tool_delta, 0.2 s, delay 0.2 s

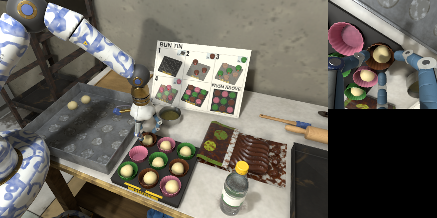R -89 632 620, 0 100 1, 36 -1 93, 50, tips 0 -34 147, 28 16 147, -28 16 146. Base. Camera 706, -2 64 77, 100 3 0

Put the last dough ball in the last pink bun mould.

R582529486500500500504t500499500i502501500m498501500 B500500500
